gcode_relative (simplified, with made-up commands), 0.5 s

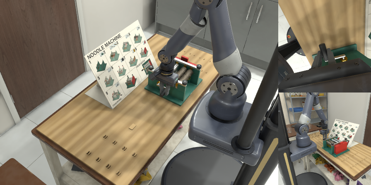R 354 -6 854, -1 0 -100, 99 -10 -1, 19. Base. Camera -15 927 1791, 35 -64 -69, -87 -49 1

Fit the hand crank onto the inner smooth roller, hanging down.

G91 G1 X9.5 Y-2.6 Z-29.6 A0.0 B0.0 C0.0 S16.7
